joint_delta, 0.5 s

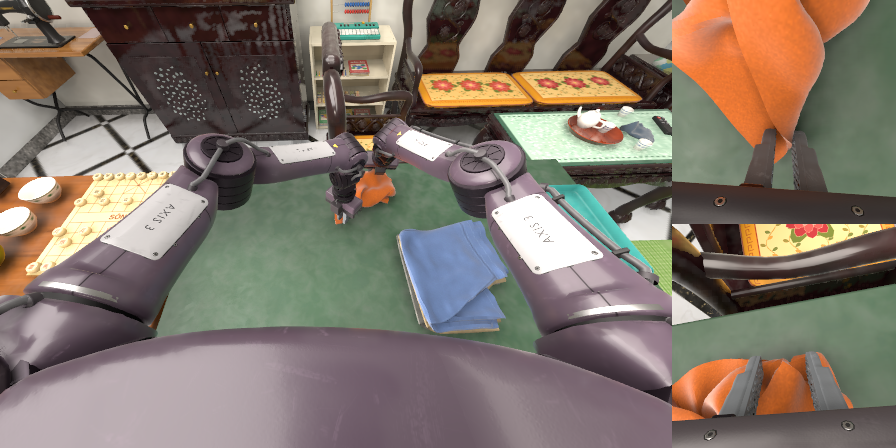R joints 82 2 -125 31 -39 4 -45, 762 -126 809, 50 -1 -86, -2 -100 0, 38. L joints 82 -4 -113 49 -67 8 108, 554 -5 776, 0 0 -100, -62 -78 0, 14. Torso joints 719. Base. Head 2 58. Camera 127 2 1416, 53 2 -85, 4 -100 0

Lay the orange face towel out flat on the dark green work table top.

R500500500499499501500493 L499499499498500500500497 B500500500 E500500
